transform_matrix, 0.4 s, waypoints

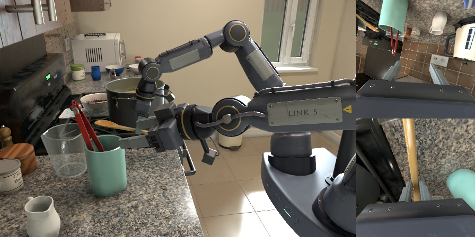R 595 -272 112, 21 -5 -98, 13 99 -3, 19. L 607 119 278, 81 -49 -32, 48 87 -13, 70. Camera 597 687 539, -14 -92 -38, -99 15 0
right matrix: -0.968 0.131 0.213 0.595 0.122 0.991 -0.054 -0.272 -0.219 -0.026 -0.975 0.112; gripper: 0.019
left matrix: -0.345 0.478 0.808 0.607 0.051 0.869 -0.492 0.119 -0.937 -0.128 -0.324 0.278; gripper: 0.070

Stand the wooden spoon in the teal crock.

right matrix: -0.795 0.280 0.538 0.593 0.219 0.960 -0.176 -0.246 -0.566 -0.023 -0.824 0.211; gripper: 0.000
left matrix: -0.345 0.478 0.808 0.606 0.050 0.869 -0.492 0.120 -0.937 -0.129 -0.324 0.278
